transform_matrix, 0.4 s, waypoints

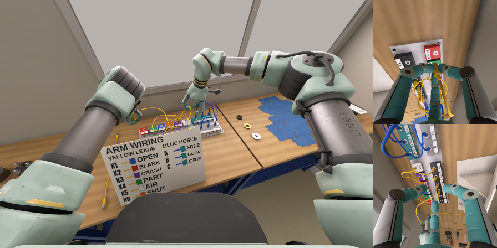R 603 -37 285, 17 12 -98, -89 44 -10, 38, tips 0 -27 147, 24 13 147, -24 14 147. L 647 308 153, 20 -11 -97, 75 65 8, 7, tips 0 15 144, 9 -4 144, -9 -4 144. Base. Head 0 46. Camera 107 0 683, 69 0 -72, 0 -100 0
right matrix: -0.415 -0.894 0.169 0.603 -0.891 0.437 0.123 -0.037 -0.184 -0.100 -0.978 0.285; gripper: 0.038; thumb: 0.000 -0.027 0.147; index: 0.024 0.013 0.147; middle: -0.024 0.014 0.147
left matrix: -0.627 0.752 0.204 0.647 0.749 0.653 -0.108 0.308 -0.215 0.085 -0.973 0.153; gripper: 0.007; thumb: 0.000 0.015 0.144; index: 0.009 -0.004 0.144; middle: -0.009 -0.004 0.144
base: 0.000 0.000 0.000
head: 0.001 0.800

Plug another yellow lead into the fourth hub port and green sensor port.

right matrix: -0.416 -0.894 0.167 0.606 -0.891 0.437 0.124 -0.036 -0.184 -0.098 -0.978 0.283; gripper: 0.039; thumb: 0.000 -0.028 0.147; index: 0.024 0.014 0.147
left matrix: -0.626 0.753 0.202 0.649 0.750 0.653 -0.108 0.309 -0.213 0.084 -0.973 0.152; gripper: 0.022; thumb: 0.000 -0.014 0.123; index: -0.012 0.014 0.125; middle: 0.014 0.019 0.120
base: -0.014 0.074 -0.196
